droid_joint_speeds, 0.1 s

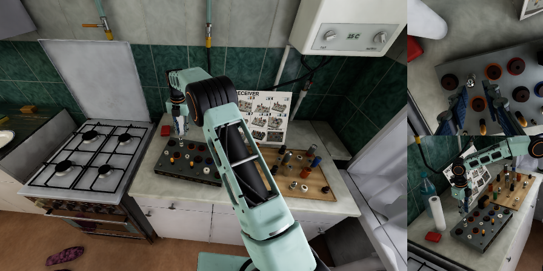R joints -31 55 -4 56 4 69 33, 605 315 152, 0 0 -100, -11 -99 -1, 29. Torso joints 431. Base. Camera 2 143 711, 72 7 -69, 10 -100 0

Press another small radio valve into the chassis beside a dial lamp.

[0.25, -0.49, -0.04, 0.80, -0.08, -0.30, -0.37, 0.75, 0.000, 0.000, 0.000, 0.00]
